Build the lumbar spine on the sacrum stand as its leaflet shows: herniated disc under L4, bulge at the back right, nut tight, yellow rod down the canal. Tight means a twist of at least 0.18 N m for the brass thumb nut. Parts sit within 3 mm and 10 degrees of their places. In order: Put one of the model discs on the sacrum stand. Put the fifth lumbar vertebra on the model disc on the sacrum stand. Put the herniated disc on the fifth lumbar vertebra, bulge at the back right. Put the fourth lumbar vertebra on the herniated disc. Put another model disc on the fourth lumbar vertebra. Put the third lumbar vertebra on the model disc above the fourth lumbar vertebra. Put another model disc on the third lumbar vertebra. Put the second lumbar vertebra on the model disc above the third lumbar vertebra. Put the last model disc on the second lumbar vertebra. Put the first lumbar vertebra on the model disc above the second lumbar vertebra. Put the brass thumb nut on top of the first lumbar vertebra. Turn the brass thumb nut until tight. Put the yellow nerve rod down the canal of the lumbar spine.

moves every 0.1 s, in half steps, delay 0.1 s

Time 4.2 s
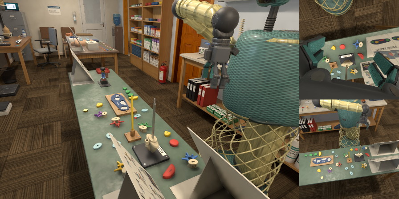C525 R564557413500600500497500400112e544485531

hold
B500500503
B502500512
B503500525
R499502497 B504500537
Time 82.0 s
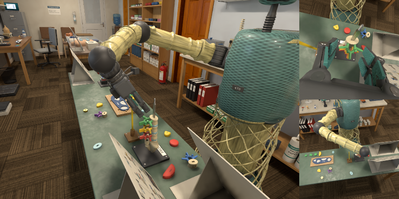C525 R488579399554583517530500405065e485518506

R396542514500554500500
R403554517499558502500
R412564521501558503500
R418570523499556502500
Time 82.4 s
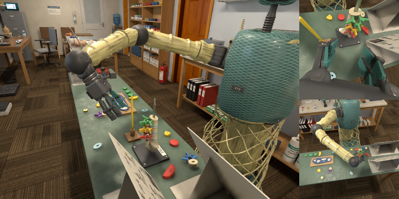C525 R466586402556583495491500400065e483524513

R424582524499552502500
R429590524499546502500
R441596520500534500500
R457592514499522502500
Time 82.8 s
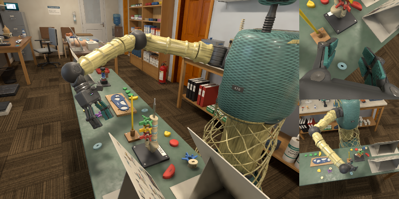C525 R449603407550583475455500411065e481532522

R475582509499512502500
R491566505
R500546500
R503530499
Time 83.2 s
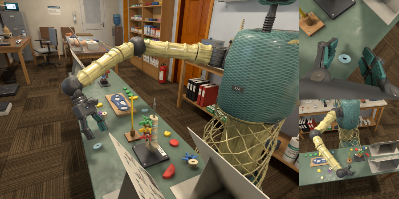C525 R442621409548583470446500416065e480541523

hold
R502504501
Re501492498
hold
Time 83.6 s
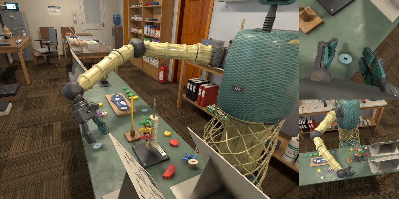C525 R442624409547583470446500416065e480543523

hold
R503514499
R503530499
R503540499
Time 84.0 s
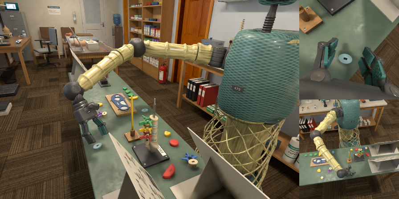C525 R442625409547583470446500416065e480543522

R503538499
R503530499
R503520499
R500510500
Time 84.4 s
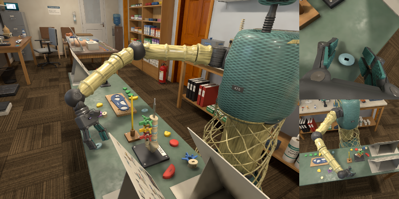C525 R443634409547583470446500416065e480547521

R500504500
hold
R501500498500500500475
hold
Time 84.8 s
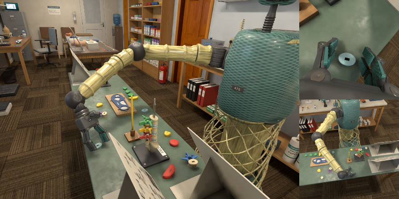C525 R443635409547583470446500416065e480548520

hold
hold
hold
hold
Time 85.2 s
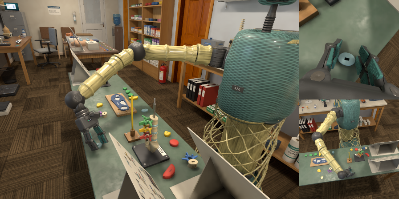C525 R443635409547583470446500416046e480548520

hold
R503498499500502500490
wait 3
R500500500
hold
hold
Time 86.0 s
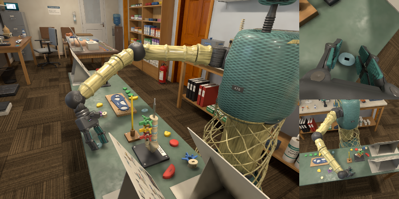C525 R443635409547583469445500416046e480548521

R500476500
R500448500
R505416498502496501500
R513398499502492501500
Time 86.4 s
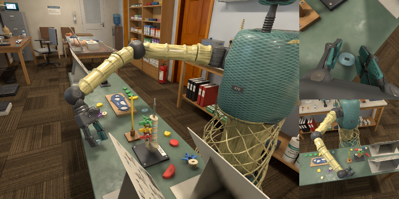C525 R443628409547583469445500416046e480545522

R525388498500486500500
R538386499500478500500e507444505
R549386497501470498500e508444492
R554386497501464498500e510444487
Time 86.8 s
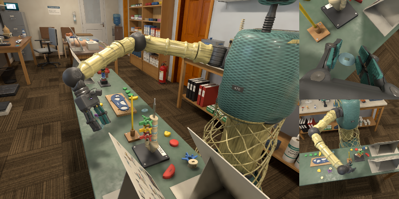C525 R449604409550583475456499410046e481534524

R559390499501458498500
R563394501501456498500
R565398500501454498500
R566400498501452498500
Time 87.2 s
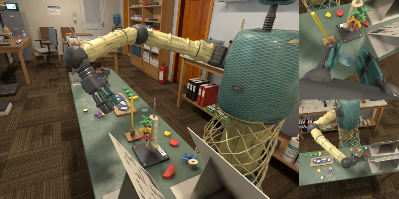C525 R461581409555583491485499401046e483523522

R570402495503452499500
R572404494503454499500
R580408491500456500500
R587418490501460498500
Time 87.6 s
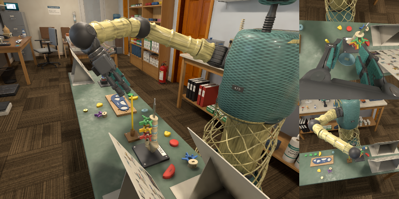C525 R476561408555583510519500402046e486513516

R596442489501466498500
R604474486501472498500
R601508483501480498500e509486480
R589536482501486498500
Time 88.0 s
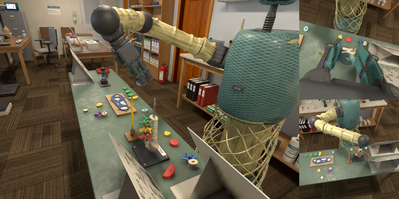C525 R494550406551583522540500408046e489506511

R560548487
R535548494
R514538497
R504526500500500500500
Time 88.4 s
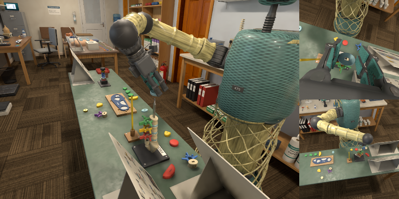C525 R508560404550583526545500411046e489507509

R501512498
R503504499
hold
hold
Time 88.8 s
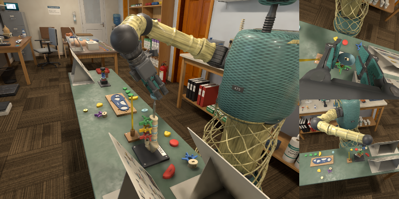C525 R508563403550583526545500411046e488508508

hold
R500502500
R499504502
R499506502
R499508502
R502510501
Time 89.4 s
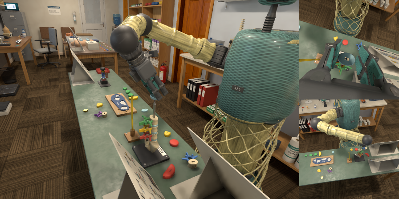C525 R508563404550583526545500411046e488509509

R502512501
R500508500
R500504500
hold
